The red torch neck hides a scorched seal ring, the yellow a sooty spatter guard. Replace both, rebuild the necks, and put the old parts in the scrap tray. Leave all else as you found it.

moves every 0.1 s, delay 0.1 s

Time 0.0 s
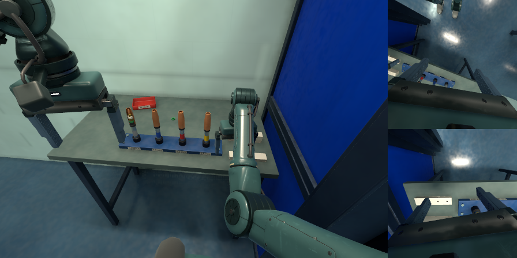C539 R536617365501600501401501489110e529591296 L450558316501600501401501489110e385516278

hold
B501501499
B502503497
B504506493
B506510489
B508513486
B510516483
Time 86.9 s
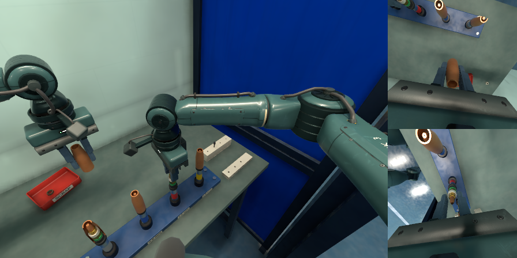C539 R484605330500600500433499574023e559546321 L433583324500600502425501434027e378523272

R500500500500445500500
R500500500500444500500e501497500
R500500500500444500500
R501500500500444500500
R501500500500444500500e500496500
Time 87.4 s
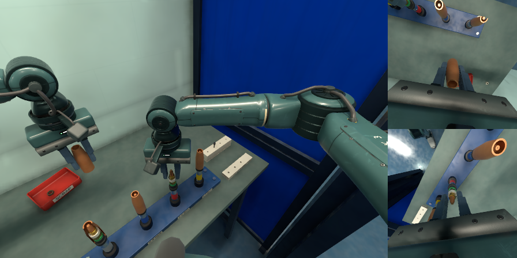C539 R484606330500600500402500482023e559546321 L433584324500600502425501434027e378523272

R500500501500443500500
R500500500500444500500
R500500500500444500500
R500500500500444500500e500497500
R500500500500445500500
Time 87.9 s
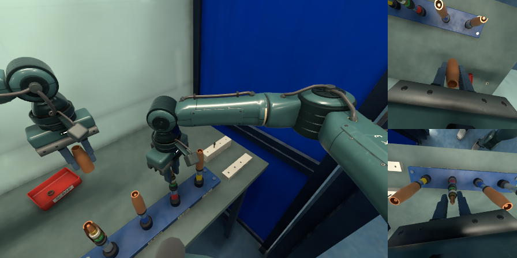C539 R484606330500600501466500406023e558544321 L433584324500600502425501434027e378523272

R500500500500445500500
R500500500500444500500
R500500500500444500500e500496500
R500500500500444500500
R500499500500444500500
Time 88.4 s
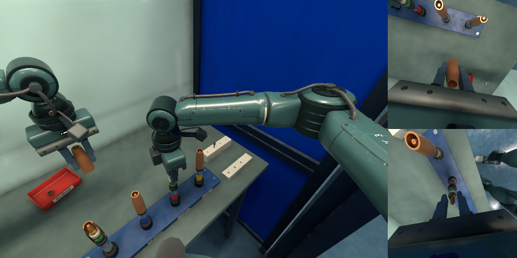C539 R484606330500600501562500422023e558543321 L433584324500600502425501434027e378523272

R500500500500444500500
R500500501500444500500e501498500
R499500500500444500500
R499500500500444500500
R500500499500444500500e501499500
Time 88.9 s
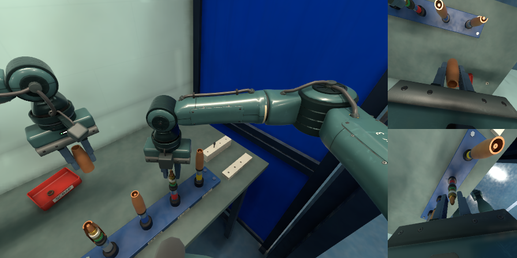C539 R484606330500600501599500514023e558543321 L433584324500600502425501434027e378523272

R500500500500444500500
R500500500500444500500e501498500
R500500499500444500500
R500500499500456500500
R500500500499478500500
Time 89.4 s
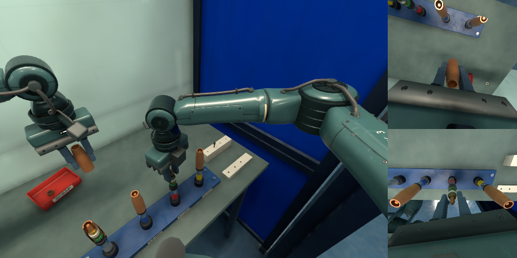C539 R484606330500600501548499588023e558542321 L433584324500600502425501434027e378523272

hold
hold
hold
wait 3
R500501500
hold
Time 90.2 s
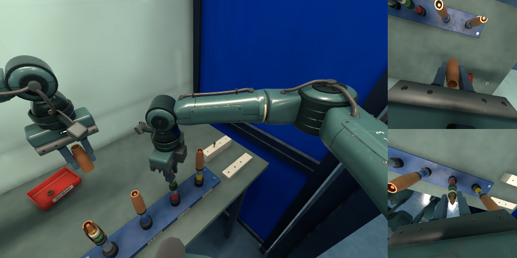C539 R484606330500600500530500595023e558542321 L433584324500600502425501434027e378523272

hold
hold
R500500500500500501483
hold
hold
hold
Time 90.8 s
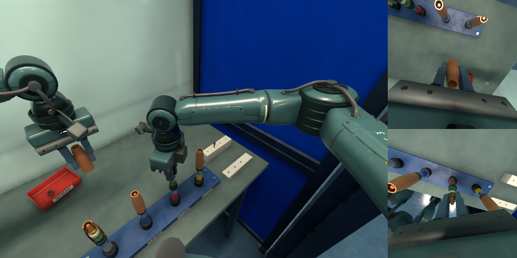C539 R484606330500600500530500595014e558543321 L433584324500600502425501434027e378523272

hold
hold
R500499500500512500500e499496500
R500499500500534499500
R500499500500550499500
R500499500500555500500
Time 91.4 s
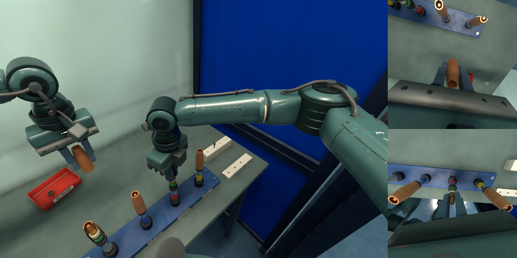C539 R484607330500600500567500574014e558543321 L433584324500600502425501434027e378523272

R500499500501556500500e501500500
R500499500501556500500
R500499500500556500500e501499500
R500499500500556500500
R500499500500556500500
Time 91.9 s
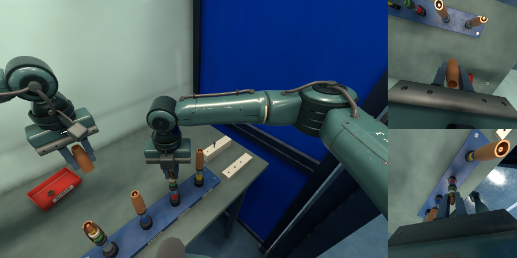C539 R484606330500600501598500481014e558543321 L433584324500600502425501434027e378523272

R500499500500556500500e501499500
R500499500500556500500
R500499500500556500500
R500499500500556500500
R500499500500556500500e500501500
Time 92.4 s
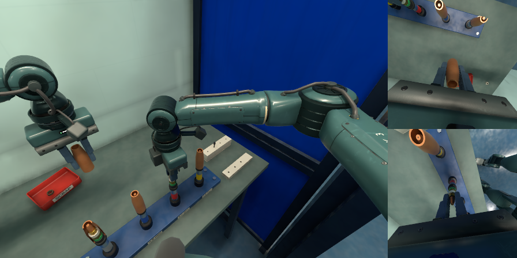C539 R484606330500600501533501406014e558544321 L433583324500600502425501434027e378523272

R500499500500556500500
R500499500500556500500e501499500
R500499500500556500500
R500499500500556500500
R500499500500557500500e500501500
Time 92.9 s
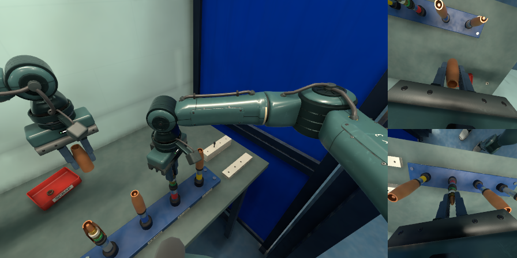C539 R484606330500600501436501423014e559545321 L433583324500600502425501434027e378523272

R500499500500556500500
R500499500500556500500
R500499500500555500500e500501500
R500499500500556500500
R500499500500556500500
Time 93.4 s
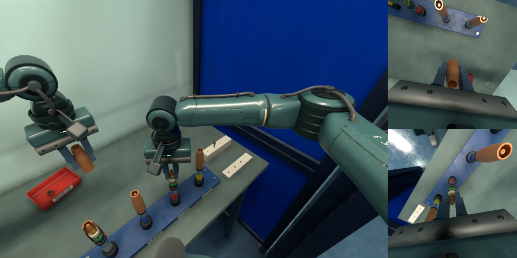C539 R484606330500600501400500505014e559545321 L433583324500600502425501434027e378523272

R500499500500556500500e499501500
R500499500500556500500
R500499500500544500500
R500499500500522500500
hold
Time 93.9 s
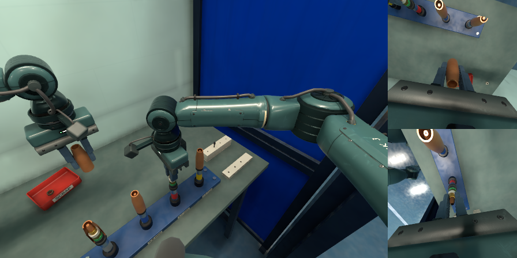C539 R484606330500600501443499582014e559547321 L433583324500600502425501434027e378523272

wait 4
R500498500
hold
hold
R500498500500500500510
hold
hold
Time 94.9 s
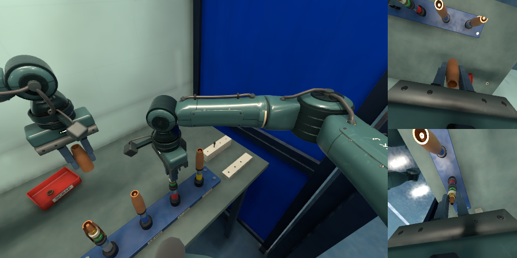C539 R484606330500600501444499583024e559547321 L433583324500600502425501434027e378523272

hold
R500501499500488500500
R500501499500466500500
R501500500500450500500e500495500
R501500500500445500500
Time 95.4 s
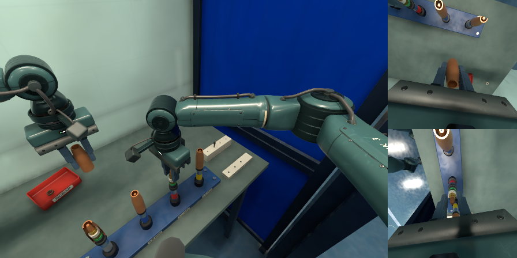C539 R484606330500600501420500560024e559547321 L433583324500600502425501434027e378523272

R500500500500444500500
R500501500500444500500
R500500500500444500500e499495501
R500499500500444500500 Le500502500
R500499500500444500500
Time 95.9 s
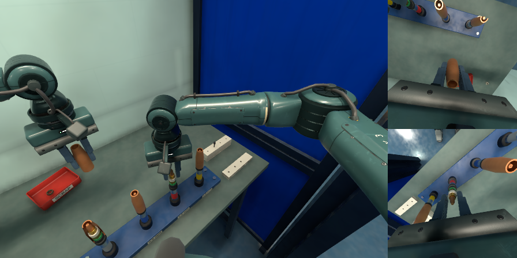C539 R484605330500600500412500453024e559543321 L433583324500600501425501434027e378523272

R500499501500444500500 L500499500
R501502500500444500500
R500500501500444500500
R500500500500444500500
R500499500500444500500
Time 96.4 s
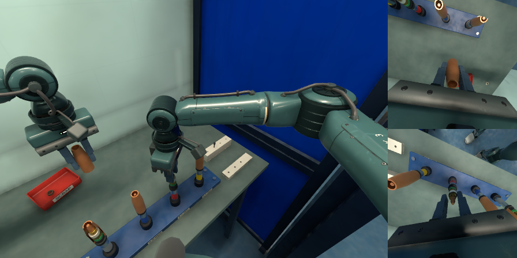C539 R484606330500600500496500400024e558544321 L433584324500600502425501434027e378523272

R500500500500445500500e501497500
R500500500500444500500
R499500500500444500500
R500500500500444500500e501498500
R500500500500444500500
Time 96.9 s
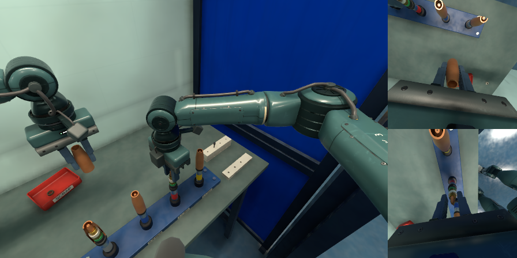C539 R484606330500600500584500445024e558544321 L433584324500600502425501434027e378523272

R500500500500444500500
R500500500500444500500e501498500
R500500500500444500500
R500499500500444500500
R499500500500444501500e501498500
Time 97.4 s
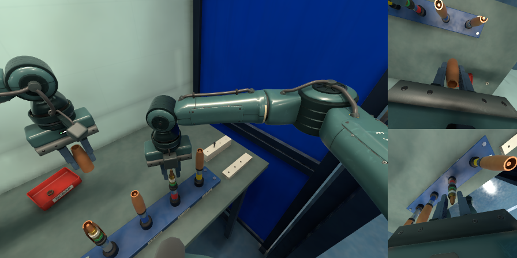C539 R484606330500600501590499544024e558543321 L433584324500600502425501434027e378523272

R500500500500444501500
R500500499500444500500
R500500499500456500500
R500500500500478500500
hold
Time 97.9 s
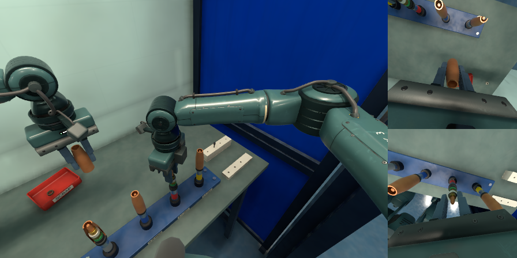C539 R484606330500600501530499595024e558543321 L433584324500600502425501434027e378523272

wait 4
R500501500
hold
hold
hold
R500500500500500500483
hold
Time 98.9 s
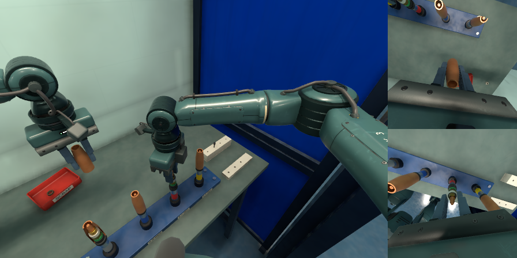C539 R484607330500600501530499595024e558543321 L433584324500600502425501434027e378523272

hold
hold
hold
hold
R500500500500512500500e499497500
R500500500500534500500
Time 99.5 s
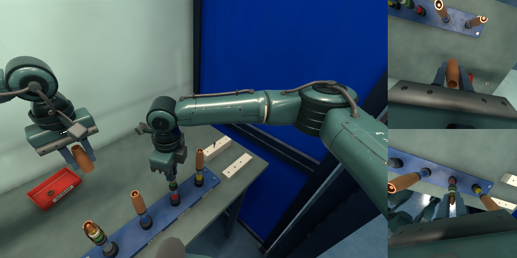C539 R484607330500600501532499595014e558543321 L433584324500600502425501434027e378523272

R500500500500550500500
R500500500500555500500e501501500
R500500500500556500500
R500500500500556500500
R500500501500556500500e500499500
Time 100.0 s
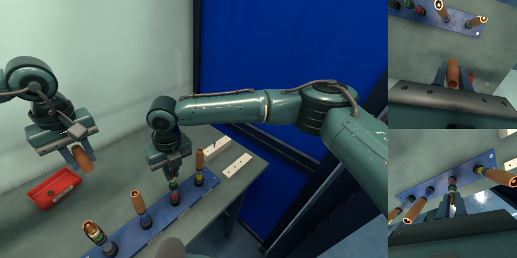C539 R484606330500600501595500531014e558543321 L433584324500600502425501434027e378523272

R500500501500556500500
R500500501500557500500
R500500501500556500500
R500500500500556500500e500501500
R500500500500556500500
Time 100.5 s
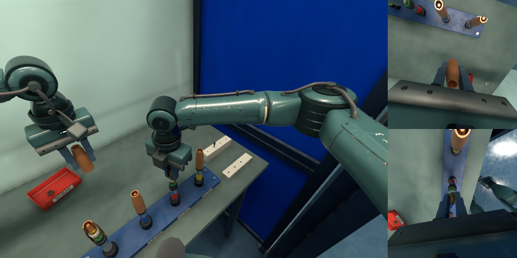C539 R484606330500600501576501434014e558544321 L433584324500600502425501434027e378523272

R500500500500556500500e501498500
R500500500500556500500
R500500500500556500500
R500500500500555500500
R500500500500556500500e500501500
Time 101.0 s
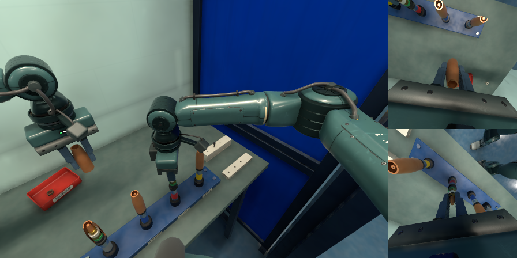C539 R484606330500600501483501402014e558545321 L433584324500600502425501434027e378523272

R500500500500557500500
R500500500500556500500
R500500500500556500500e499502500
R500500500500557500500
R500500500500557500500
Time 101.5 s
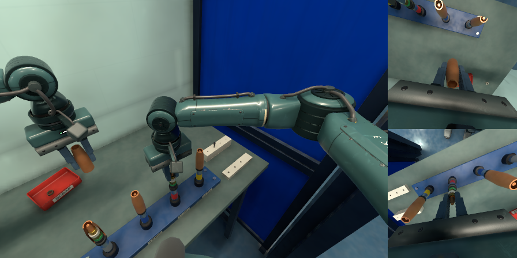C539 R484606330500600501407500464014e558545321 L433584324500600502425501434027e378523272

R500500500500556500500e500501500
R500500500500556500500
R500500500500557500500
R500500500500557500500
R500500500500545500500e500500500
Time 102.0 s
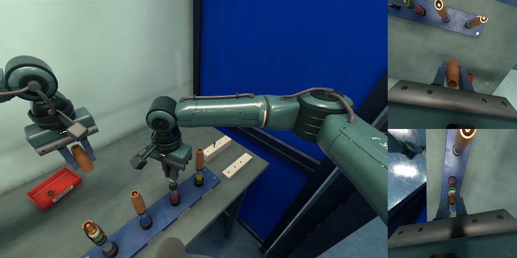C539 R484607330500600501421500562014e558547321 L433584324500600502425501434027e378523272

R500500500500522500500
R500500500500506500500
hold
R499500500500500500500
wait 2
R499500500500500500533
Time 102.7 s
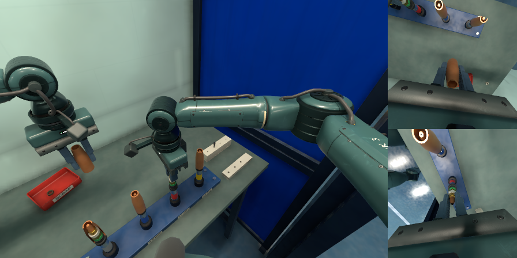C539 R484607330500600501444500583013e558547321 L433584324500600502425501434027e378523272

hold
hold
hold
hold
hold
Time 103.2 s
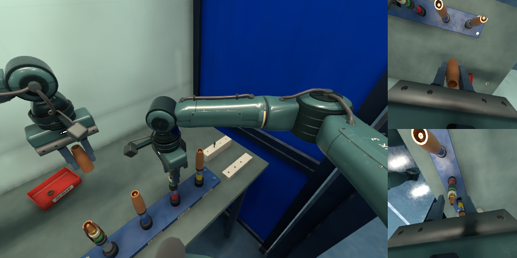C539 R484607330500600501444500583046e558547321 L433584324500600502425501434027e378523272

R500489499
R500469500
R503460502500496500500
R508467506500489500500
R513477511500483500500
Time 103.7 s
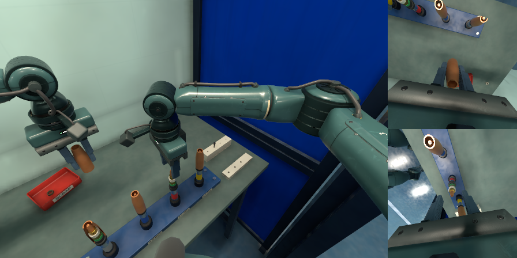C539 R485595331500600501440499580046e560541321 L433584324500600502425501434027e378523272

R516483515500482500500
R518486517500482500500
R520490517500482500500
R521491518500482500500 L507500501
R521492519500482499500 L520500502
